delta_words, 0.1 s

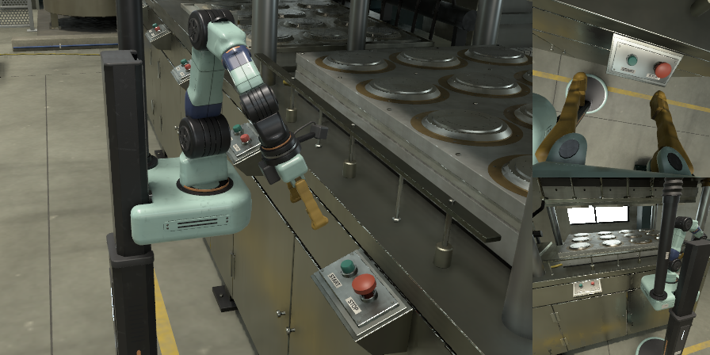R 91 523 1060, 41 90 12, 29 -1 -96, 99. Camera 1537, 1 40 92, 100 -3 0

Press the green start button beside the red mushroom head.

R left 13 up 11 away 2 ccw 1 open 1
